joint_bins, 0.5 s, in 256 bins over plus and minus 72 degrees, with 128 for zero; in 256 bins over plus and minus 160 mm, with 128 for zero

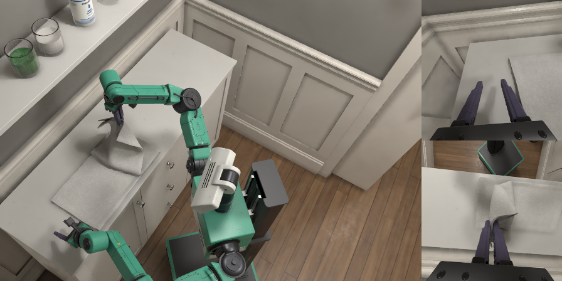R joints 7 117 20 90 122 -115 55, 344 -449 216, -3 5 -100, 71 71 1, 6. L joints 98 19 -104 88 62 -33 -135, 621 -115 63, 56 -56 -61, -71 -71 0, 41. Torso joints 625. Camera 333 463 1517, -21 -49 -85, -96 25 9

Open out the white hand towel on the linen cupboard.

169 149 65 133 124 142 91 14 123 121 129 123 115 130 137 132 129
